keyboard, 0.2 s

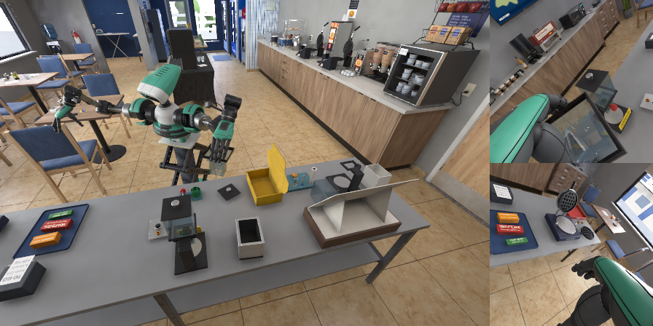R -1057 589 1104, 0 100 0, -66 0 -75, 96, tips 15 -12 123, 21 106 124, 4 106 125, -13 107 122, -28 104 102. L -117 507 729, -12 99 -7, 25 9 96, 96, tips 16 17 121, 21 -109 122, 4 -108 125, -12 -108 121, -28 -103 103. Base. Camera 963, 0 61 79, 100 1 0

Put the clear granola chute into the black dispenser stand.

L> x1 B 0 8 0.5
